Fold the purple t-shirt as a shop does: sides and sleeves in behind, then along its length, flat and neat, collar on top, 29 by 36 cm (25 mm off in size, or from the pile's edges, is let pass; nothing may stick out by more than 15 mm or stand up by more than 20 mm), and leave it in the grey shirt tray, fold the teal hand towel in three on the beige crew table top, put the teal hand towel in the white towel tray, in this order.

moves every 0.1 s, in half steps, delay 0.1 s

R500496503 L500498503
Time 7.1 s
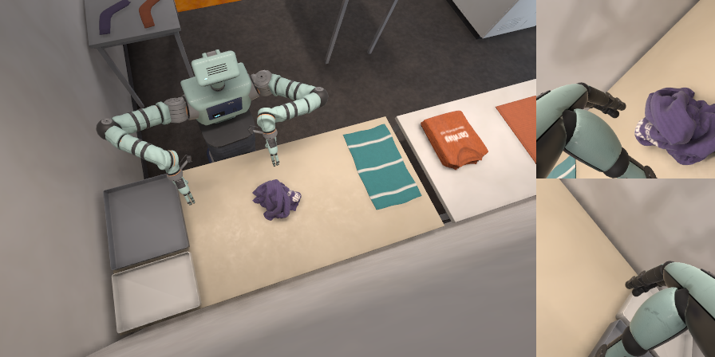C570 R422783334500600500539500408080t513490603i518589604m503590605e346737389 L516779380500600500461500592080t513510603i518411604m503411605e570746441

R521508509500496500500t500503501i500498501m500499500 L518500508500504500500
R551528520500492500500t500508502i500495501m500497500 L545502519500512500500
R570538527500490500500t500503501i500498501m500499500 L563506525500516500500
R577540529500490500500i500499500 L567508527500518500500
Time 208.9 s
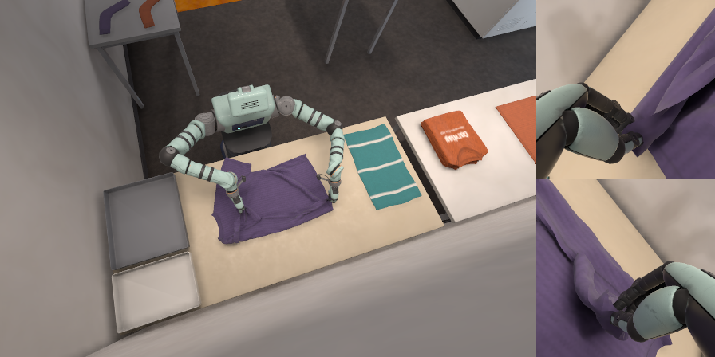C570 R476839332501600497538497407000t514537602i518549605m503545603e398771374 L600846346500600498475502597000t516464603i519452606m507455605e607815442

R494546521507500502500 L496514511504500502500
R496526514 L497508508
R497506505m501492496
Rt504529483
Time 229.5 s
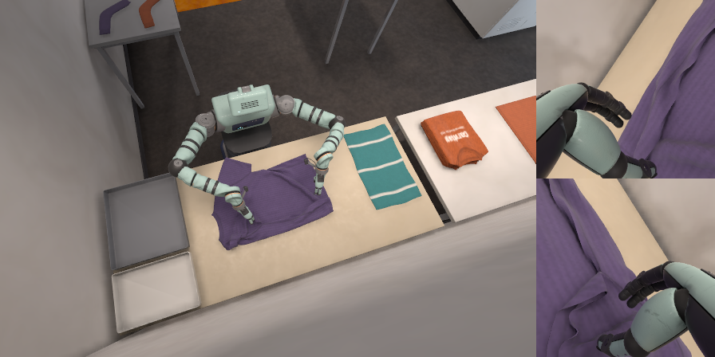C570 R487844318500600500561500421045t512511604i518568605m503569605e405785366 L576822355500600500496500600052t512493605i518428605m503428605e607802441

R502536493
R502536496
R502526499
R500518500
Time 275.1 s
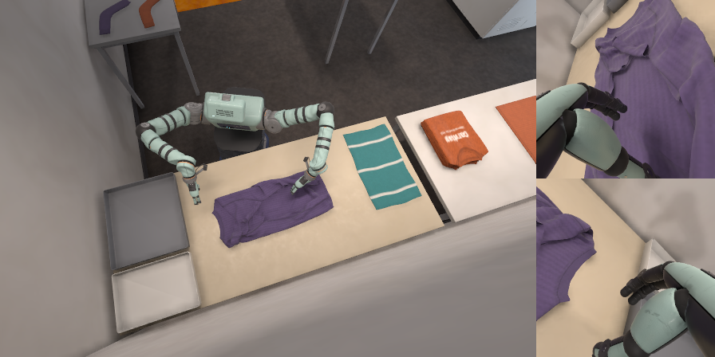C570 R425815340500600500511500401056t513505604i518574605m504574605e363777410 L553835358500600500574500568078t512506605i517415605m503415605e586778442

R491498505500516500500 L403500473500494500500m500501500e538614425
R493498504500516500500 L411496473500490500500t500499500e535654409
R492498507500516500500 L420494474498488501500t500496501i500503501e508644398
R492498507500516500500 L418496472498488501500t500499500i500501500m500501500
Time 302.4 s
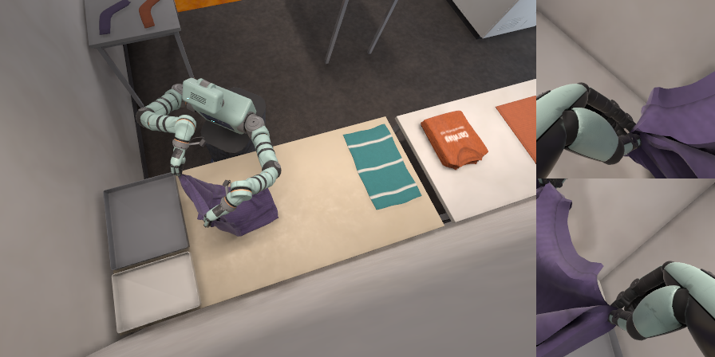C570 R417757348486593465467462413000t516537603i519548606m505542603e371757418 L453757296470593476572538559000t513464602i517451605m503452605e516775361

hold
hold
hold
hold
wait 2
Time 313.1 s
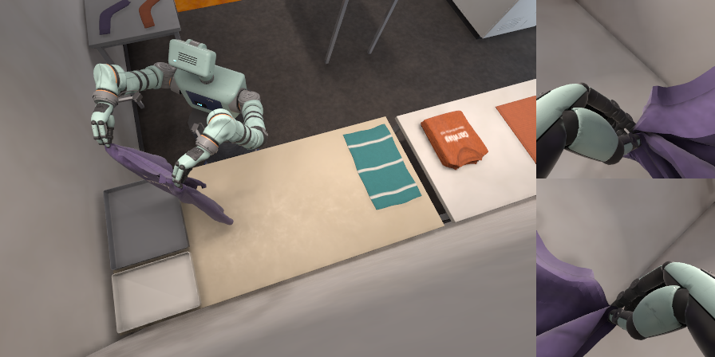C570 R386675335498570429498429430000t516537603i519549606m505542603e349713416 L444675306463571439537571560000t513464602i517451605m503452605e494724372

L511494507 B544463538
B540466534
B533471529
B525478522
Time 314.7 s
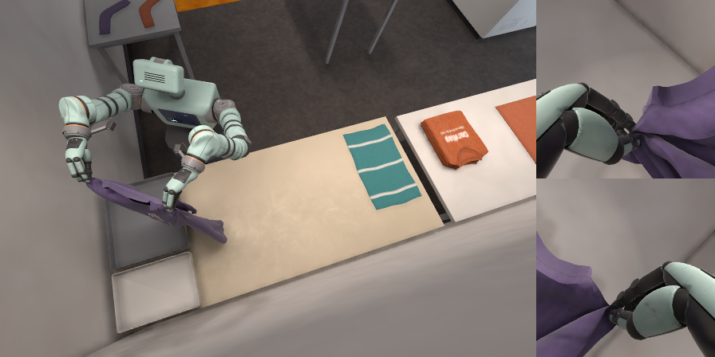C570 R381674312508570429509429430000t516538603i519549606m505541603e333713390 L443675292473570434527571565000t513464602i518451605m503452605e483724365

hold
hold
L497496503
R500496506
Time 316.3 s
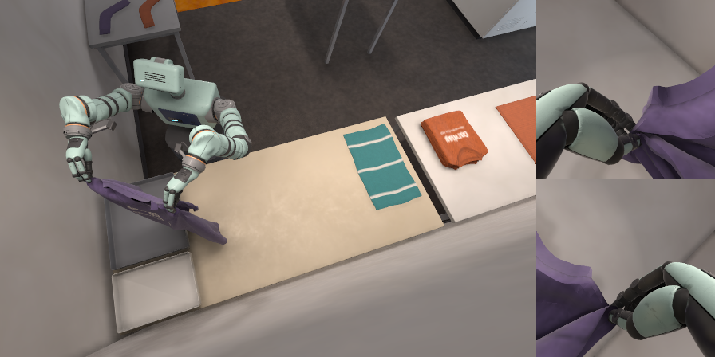C570 R380675312508570429509429430000t516537603i519549606m505541603e333713390 L443675291473570434527571565000t513464602i518451605m503452605e483724365

hold
hold
hold
hold
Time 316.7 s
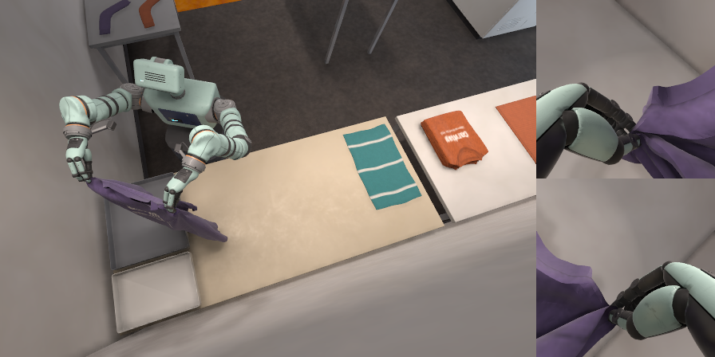C570 R380675312508570429509429430000t516537603i519549606m505541603e333713390 L443675291473570434527571565000t513464602i518451605m503452605e483724365

hold
hold
hold
hold
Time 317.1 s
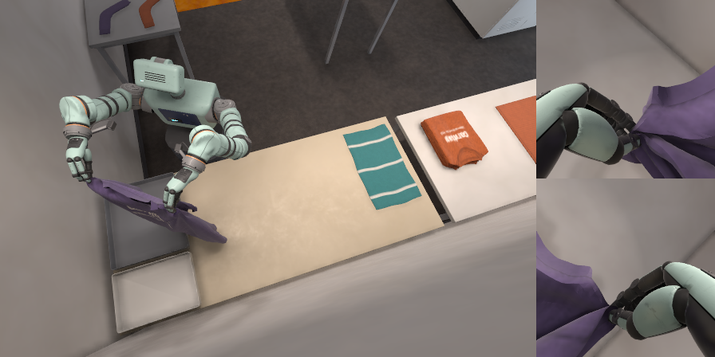C570 R380675312508570429509429430000t516537603i519549606m505541603e333713390 L443675291473570434527571565000t513464602i518451605m503452605e483724365

hold
hold
hold
hold
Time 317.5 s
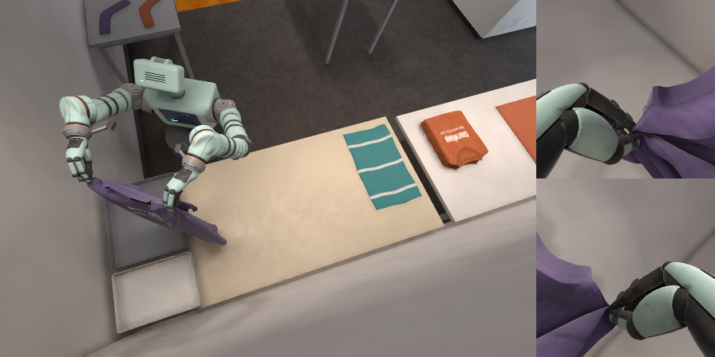C570 R380675312508570429509429430000t516537603i519549606m505541603e333713390 L443675291473570434527571565000t513464602i518451605m503452605e483724365

hold
hold
hold
hold
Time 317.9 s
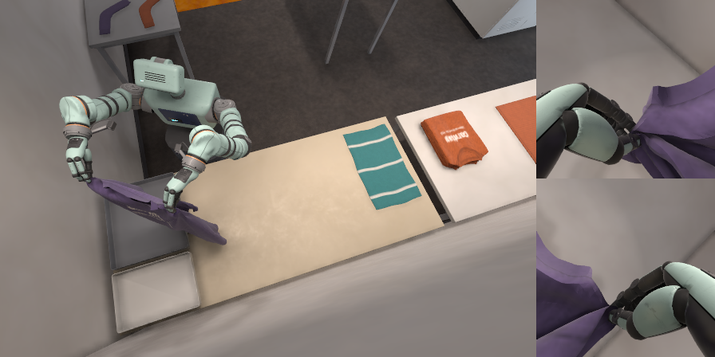C570 R380675312508570429509429430000t516537603i519549606m505541603e333713390 L443675291473570434527571565000t513464602i518451605m503452605e483724365

hold
hold
hold
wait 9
R479498513500498500500 L481498521500498500500
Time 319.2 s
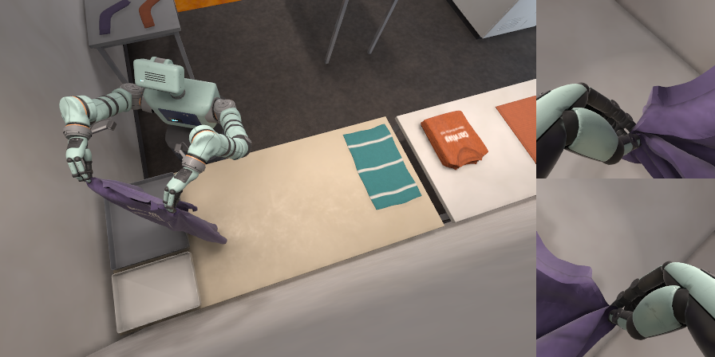C570 R380675312508570429509429430000t516537603i519549606m505541603e333713390 L443675291473570434527571565000t513464602i518451605m503452605e483724365

R459498519500496500500 L464498538500496500500
R449498523500496500500 L457498545500496500500
R449498523500496500500 L455496546500496500500
R453498522500496500500 L457498545500496500500
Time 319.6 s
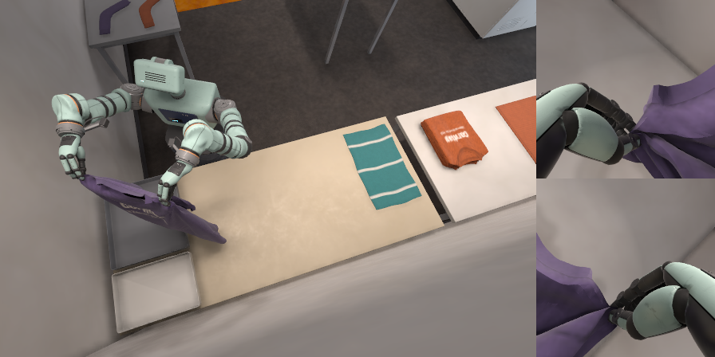C570 R371675315510570429511429431000t516538603i519549606m505541603e323716391 L435675300475570433525571566000t513464602i518451605m503452605e483724365

R456500522500496500500 L460498542500496500500
R457498521500496500500 L461498544
R457498521502494499500 L461498544500498500500
R456498522 L461498544500496500500
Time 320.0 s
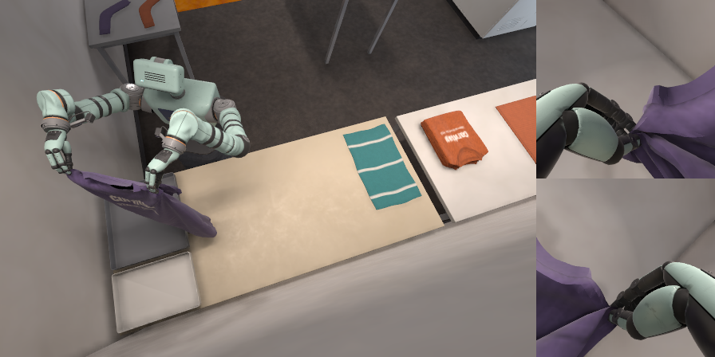C570 R362676319512570430513429431000t516538603i519549606m505541603e315719394 L427675307476570433523571566000t513464602i518451605m503452605e481723365

R453498522500496500500 L458498544502496499500
R454498521500496500500 L458498544502496499500
R457498521500496500500 L458498544501496502500
R457498521500496500500 L461498544500496500500
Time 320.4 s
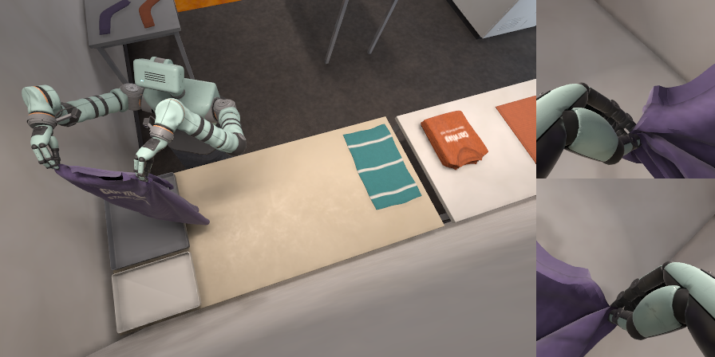C570 R352676323515570430515429431000t517538603i519549606m505541603e307721397 L417676316479570432521571567000t513464602i518451605m503452605e477719366

R459498519501496502500 L461498544500496500500
R460498521501494502500 L460498542500496500500
R460498521 L460498542500496500500
R459498519500496500500 L461498544500496500500
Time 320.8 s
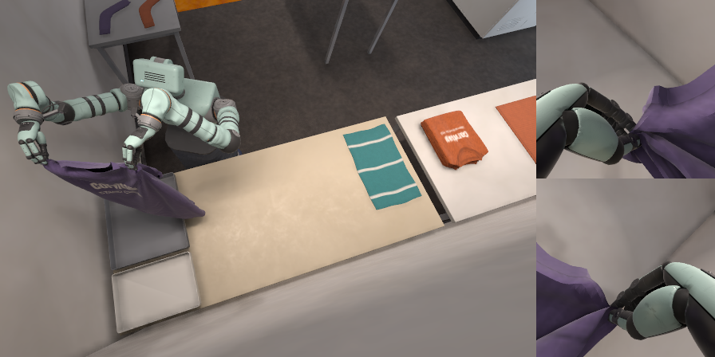C570 R341676327517570431518429432000t517538603i519549606m505541603e301724400 L407676326481570431519571568000t513464602i518451605m503452605e471715367

R460498521500496500500 L460498545500496500500
R460498521500496500500 L460498542
R464498520500496500500 L463498540500496500500
R479498513 L478498527
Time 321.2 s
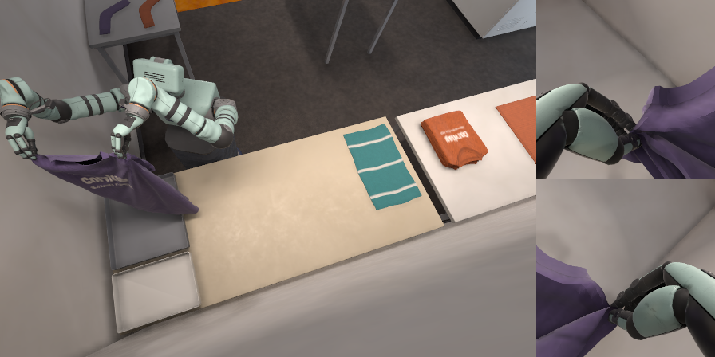C570 R333676330520570432519429433000t517538603i519549606m505541603e297726404 L399676334483570431517571568000t513464602i518451605m503452605e464711370

hold
hold
hold
hold
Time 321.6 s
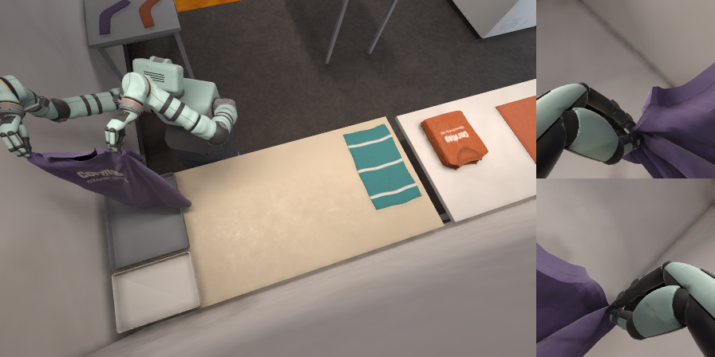C570 R331677331520570432520429433000t517538603i519549606m505541603e296726404 L397677336484570431516571568000t513464602i518451605m503452605e463710370

hold
R505496503 L504496505
R507496502 L505498503
L506498500
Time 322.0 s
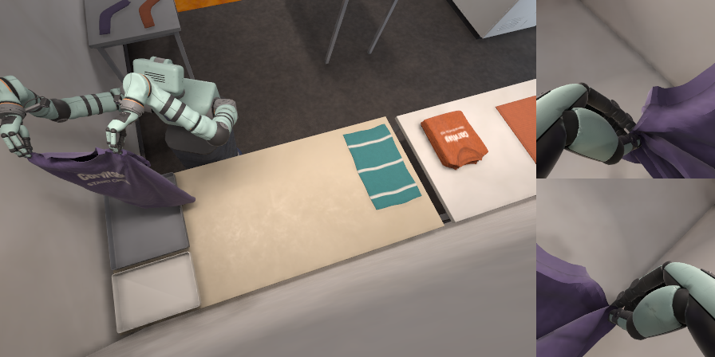C570 R331677331520570432520429432000t517538603i519549606m505541603e297726404 L397677336484570431516571568000t513464602i518451605m503452605e464711370

hold
hold
hold
hold
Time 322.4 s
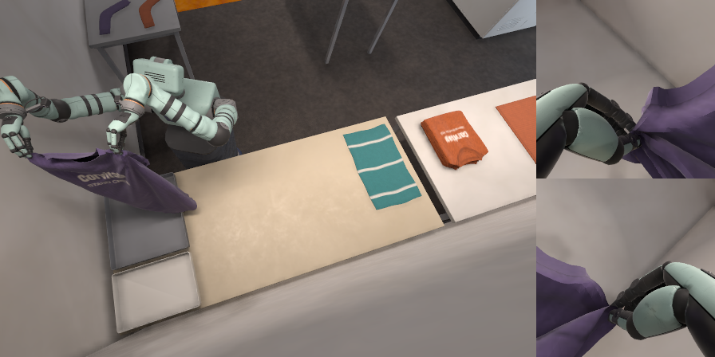C570 R332677331520570432520429432000t517538603i519549606m505541603e297726404 L397677335484570431516571568000t513464602i518451605m503452605e464711370

hold
R485498510500498500500 L486498520
R467498517500496500500 L467498539500496500500
R459498522500496500500 L457498545
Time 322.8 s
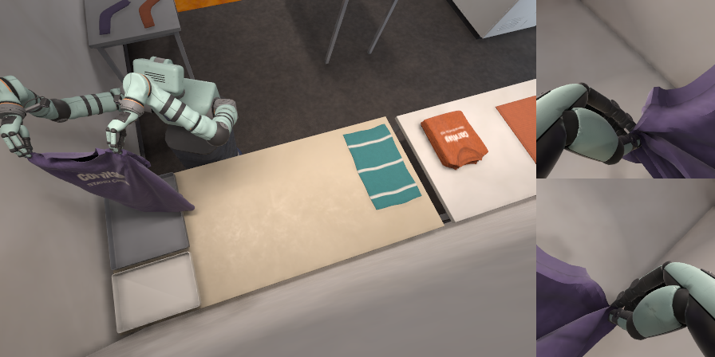C570 R330677332520571432521429433000t517538603i519549606m505541603e295727405 L395677338484570431516571569000t513464602i518451605m503452605e460709372

R457498524500496500500 L455498546500496500500
R460498521500496500500 L457498545500496500500
R464496520500494500500 L460498542501496502500
R466498519 L463498542501496502500
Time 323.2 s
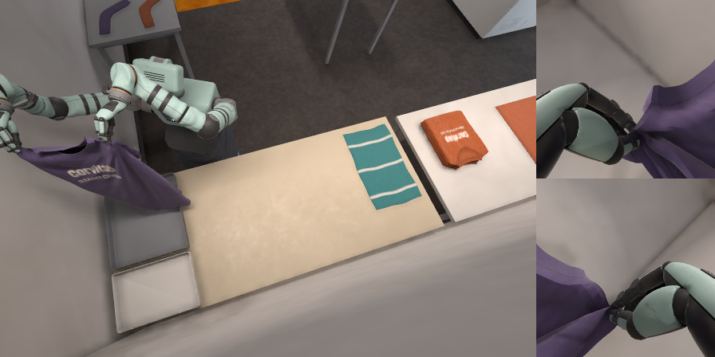C570 R318677337524570433523429434000t517538603i519549606m505541603e291729409 L383677348487571431513571569000t513464602i518451605m503452605e452704377

R466498519500496500500 L463500542498496501500
R464498520500496500500 L460498542498496501500
R463496521500496500500 L460498542500496500500
R463498521500496500500 L458500544500496500500
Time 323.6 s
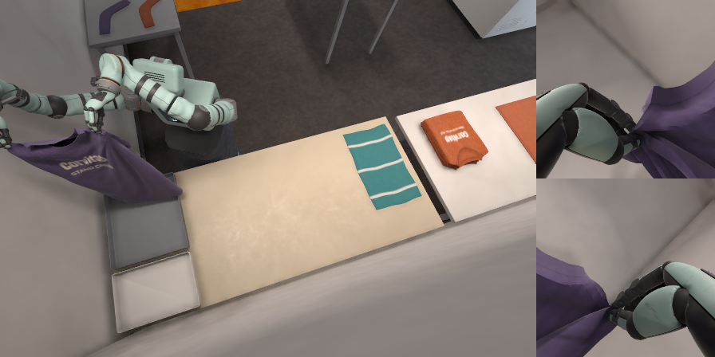C570 R311677340526570434525429434000t517538603i519549606m505541603e289730412 L374677356489571430511571570000t513464602i518451605m503452605e443700385

R469498519500496500500 L463498540
R484496511 L480498525500498500500
R498496504
hold
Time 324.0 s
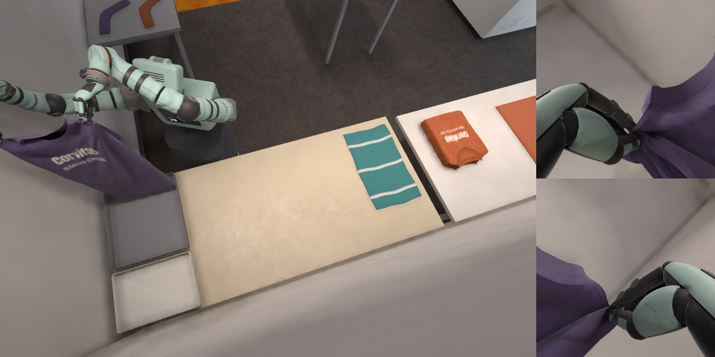C570 R304678343527570434526429435000t517538603i519549606m505541603e288730413 L367678362491571430510571570000t513464602i518451605m503452605e437699390

hold
hold
hold
L500496506
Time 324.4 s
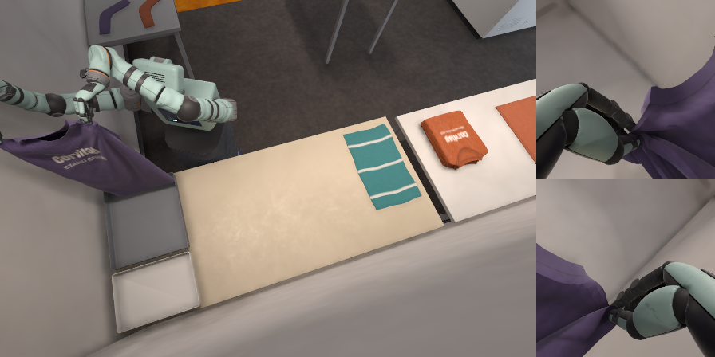C570 R305678342527570434526429435000t517538603i519549606m505541603e288730413 L368678362491571430510571570000t513464602i518451605m503452605e437699389

R501496504
L504496505
hold
hold
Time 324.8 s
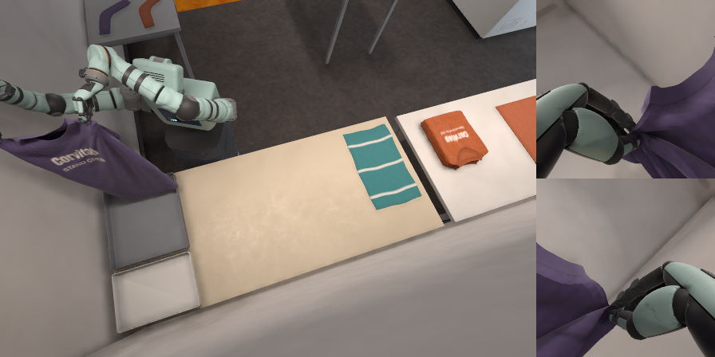C570 R304678343527570434526429435000t517538603i519549606m505541603e288730413 L367678362491571430510571570000t513464602i518451605m503452605e437699390

hold
hold
hold
hold
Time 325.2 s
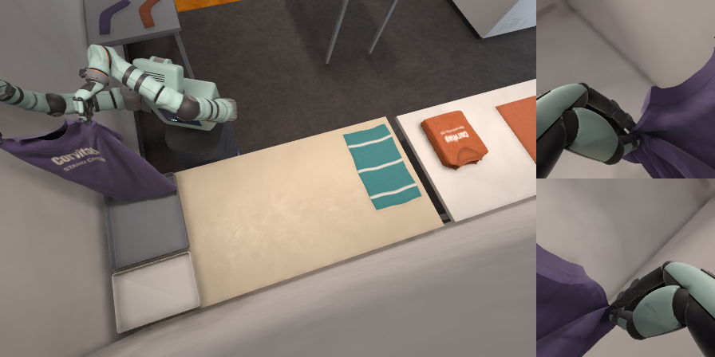C570 R304678343527570434526429435000t517538603i519549606m505541603e288730413 L367678362491571430510571570000t513464602i518451605m503452605e437699390

hold
hold
hold
hold
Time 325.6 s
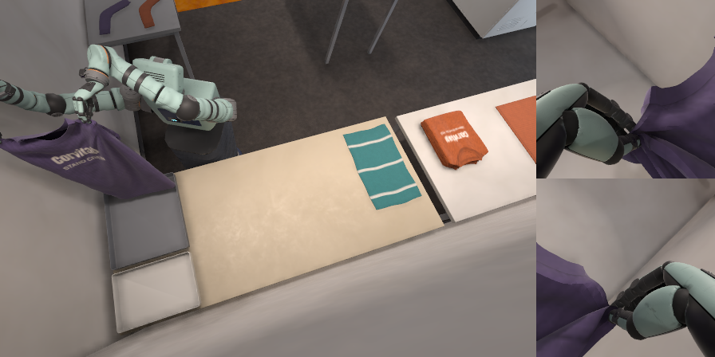C570 R304678343527570434526429435000t517538603i519549606m505541603e288730413 L367678362491571430510571570000t513464602i518451605m503452605e437699390

hold
hold
hold
hold
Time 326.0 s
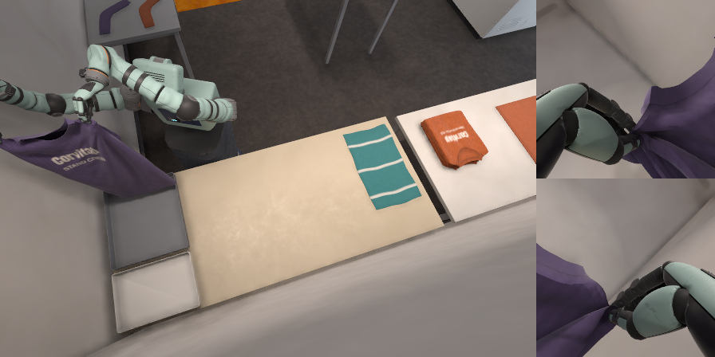C570 R304678343527570434526429435000t517538603i519549606m505541603e288730413 L367678362491571430510571570000t513464602i518451605m503452605e437699390

hold
hold
hold
hold
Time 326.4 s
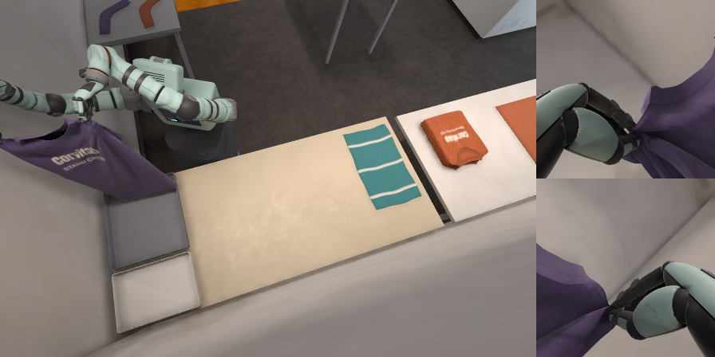C570 R304678343527570434526429435000t517538603i519549606m505541603e288730413 L367678362491571430510571570000t513464602i518451605m503452605e437699390

hold
hold
hold
hold
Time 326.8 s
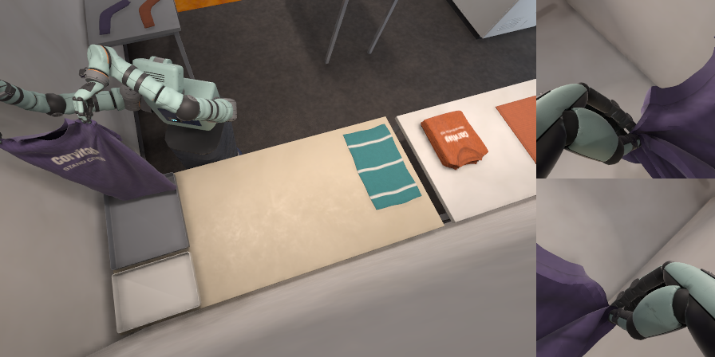C570 R304678343527570434526429435000t517538603i519549606m505541603e288730413 L367678362491571430510571570000t513464602i518451605m503452605e437699390

hold
hold
hold
hold
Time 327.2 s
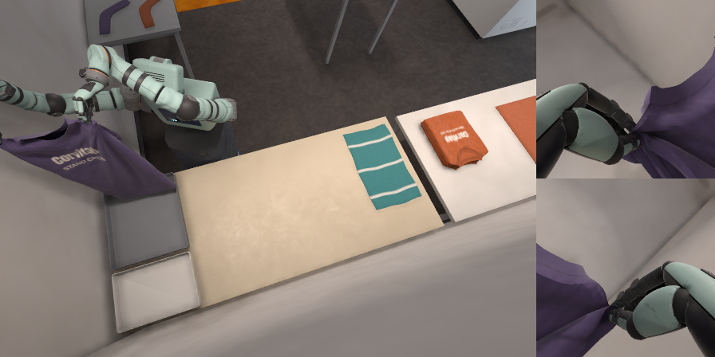C570 R304678343527570434526429435000t517538603i519549606m505541603e288730413 L367678362491571430510571570000t513464602i518451605m503452605e437699390

hold
hold
hold
hold
R518496503500504500500 L524496485498504501500
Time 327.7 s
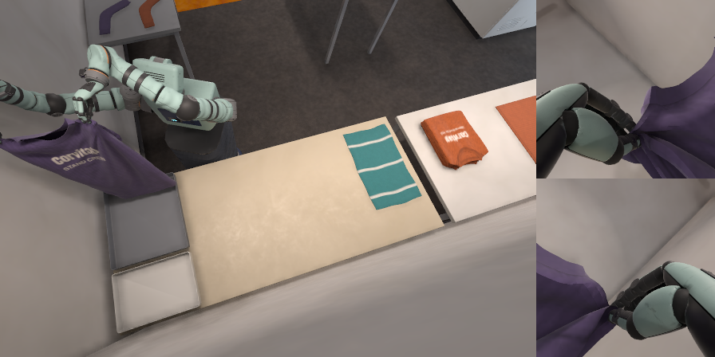C570 R304678343527570434526429435000t517538603i519549606m505541603e288730413 L367678362491571430510571570000t513464602i518451605m503452605e437699390

R533494501500510500500 L542496466498508501500
R541494496500512503500 L550496460500510500500
R543494498498510501500 L550496460500510500500
R540496500500510500500 L546496461500510500500
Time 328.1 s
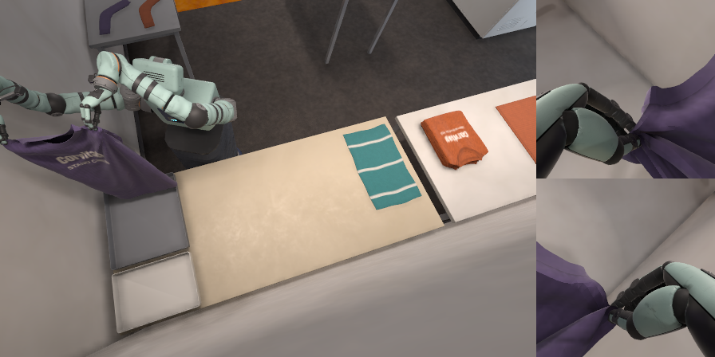C570 R312677342521570432521429433000t517538603i519549606m505541603e288730413 L376677353485570430515571569000t513464602i518451605m503452605e447702381

R535494501500512500500 L541494462500508500500
R537494503500512500500 L541494462500508500500
R541494502500510500500 L544496462500510500500
R543494498500510500500 L544496462501510502500
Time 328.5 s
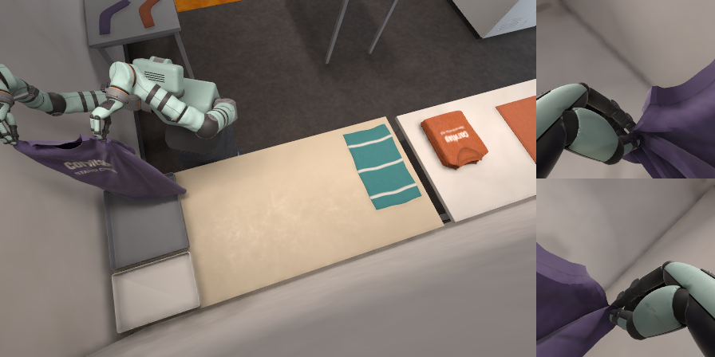C570 R319677341515571431515429431000t517538603i519549606m505541603e289728413 L385677344481570432520571567000t513464602i518451605m503452605e456707374

R544494499500510500500 L543496461501508502500
R543496500500510500500 L541494459500508500500
R543494500500510500500 L540494461500510500500
R543494500500512500500 L538496462500510500500
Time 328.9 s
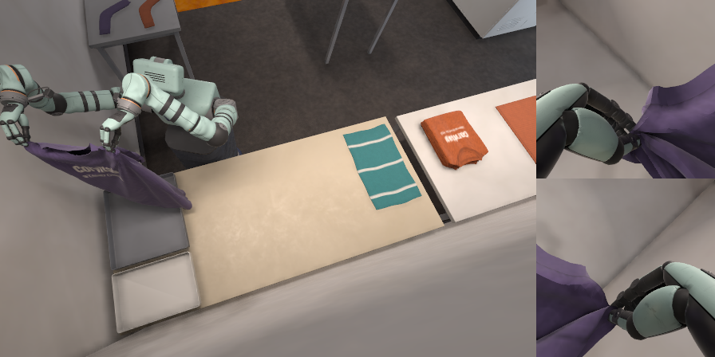C570 R329676340509571430508429430000t516538603i519549606m505541603e292725411 L394677334475571434525571566000t513464602i517451605m503452605e464712369

R544494502498512501500 L538496462500510500500
R545494501498510501500 L540496461498508501500
R547496499500510500500 L538496462498508501500i499524488
R547496499500510500500 L537496463500510500500
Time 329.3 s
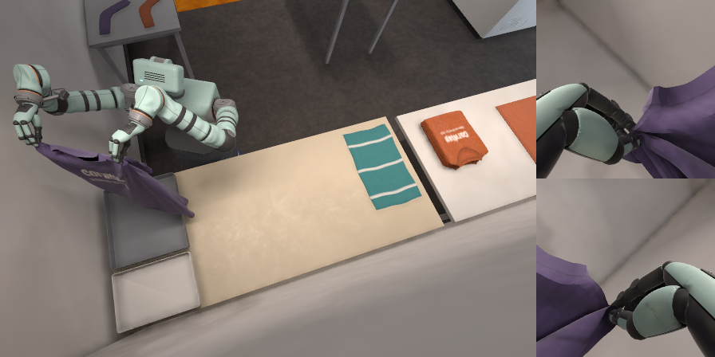C570 R338676340503571429503429429000t516538603i519549606m505541603e297721409 L402676326471571436529571564000t513464602i517451605m503452605e470718366

R545494501500512500500 L536494462500510500500
R547494499500512500500 L536494462498510501500m501511495
R547494499500510500500 L534496463498510501500
R547496499499510498500 L534496463500508500500t504471483
